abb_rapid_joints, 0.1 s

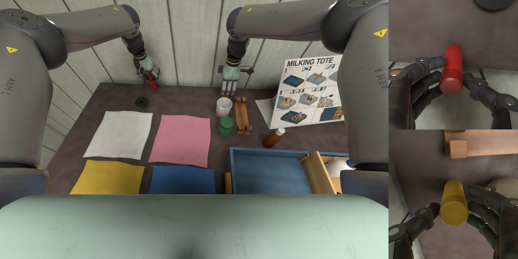R joints 109 12 -130 65 -64 32 -34, 665 -163 878, 0 0 -100, -100 6 0, 35, tips 0 -26 145, 23 25 146, 0 26 146, -23 25 146. L joints 103 17 -124 51 -61 21 36, 757 236 878, 23 -1 -97, 6 100 0, 25, tips 0 20 144, 23 -19 146, 0 -23 147, -23 -19 145. Torso joints 656. Base. Head 0 58. Camera 125 0 1367, 52 0 -85, 0 -100 0
T_ROB_R: MoveAbsJ [109.4,12.2,-130.4,64.6,-64.3,32.2,-33.7], vmax, fine, tool0;
T_ROB_R: g_MoveTo 34.6;
T_ROB_R: Set_thumb [0.0,-26.0,144.6];
T_ROB_R: Set_index [23.0,25.0,146.3];
T_ROB_R: Set_middle [0.0,26.2,146.1];
T_ROB_R: Set_ring [-23.0,24.8,146.3];
T_ROB_L: MoveAbsJ [103.0,17.3,-124.3,50.9,-61.3,21.3,35.9], vmax, fine, tool0;
T_ROB_L: g_MoveTo 25.4;
T_ROB_L: Set_thumb [0.0,20.4,143.7];
T_ROB_L: Set_index [23.0,-19.3,145.7];
T_ROB_L: Set_middle [0.0,-22.7,146.5];
T_ROB_L: Set_ring [-23.0,-19.1,145.3];
Set_torso [655.6];
Set_base [0.0,0.0,0.0];
Set_head [0.0,58.1];

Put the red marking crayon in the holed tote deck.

T_ROB_R: g_MoveTo 15.0;
T_ROB_R: Set_thumb [0.0,0.0,133.6];
T_ROB_R: Set_index [23.0,11.0,142.3];
T_ROB_R: Set_middle [0.0,11.2,142.1];
T_ROB_R: Set_ring [-23.0,10.8,142.3];
T_ROB_L: g_MoveTo 8.2;
T_ROB_L: Set_thumb [0.0,0.4,134.7];
T_ROB_L: Set_index [23.0,-9.3,142.6];
T_ROB_L: Set_middle [0.0,-7.7,141.5];
T_ROB_L: Set_ring [-23.0,-8.1,142.3];
Set_base [-0.1,0.1,0.0];
